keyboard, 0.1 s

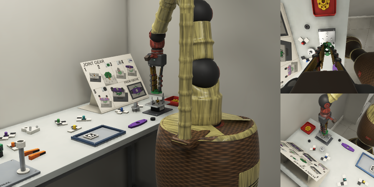R 84 460 1930, -1 100 -1, 78 0 -63, 23. Camera 599, 0 25 97, 100 1 0

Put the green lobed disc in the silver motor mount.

> f6 w1 x10
